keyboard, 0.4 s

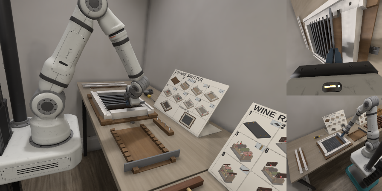R -56 360 908, -28 71 65, 31 71 -63, 5. Base. Camera 445, 3 32 95, 100 -9 0

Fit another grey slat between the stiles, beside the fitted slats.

> d1 f2 w2 x5
